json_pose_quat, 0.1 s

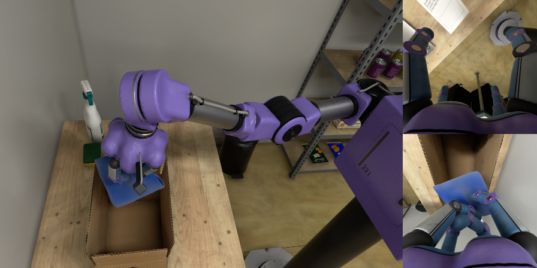R 790 -111 364, 16 -15 -97, 67 -71 22, 0, tips 0 23 143, 15 -4 180, 0 -24 101, -16 4 181. L 444 406 299, 0 0 -100, 0 -100 0, 195, tips 0 110 179, 110 0 179, 0 -110 179, -110 0 179. Camera 781 300 940, -24 -64 -73, -97 21 13
{"right": {"position": [0.790, -0.111, 0.364], "rotation": [0.101, 0.924, 0.365, 0.048], "gripper": 0.000, "thumb": [0.000, 0.023, 0.143], "index": [0.015, -0.004, 0.180], "middle": [0.000, -0.024, 0.101], "ring": [-0.016, 0.004, 0.181]}, "left": {"position": [0.444, 0.406, 0.299], "rotation": [0.000, 1.000, 0.000, 0.000], "gripper": 0.195, "thumb": [0.000, 0.110, 0.179], "index": [0.110, 0.000, 0.179], "middle": [0.000, -0.110, 0.179], "ring": [-0.110, 0.000, 0.179]}}

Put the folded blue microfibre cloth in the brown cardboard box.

{"right": {"position": [0.792, -0.111, 0.315], "rotation": [0.083, 0.929, 0.359, 0.033], "thumb": [0.000, 0.028, 0.134], "index": [0.005, 0.000, 0.175], "middle": [0.000, -0.025, 0.109], "ring": [-0.005, 0.000, 0.176]}}
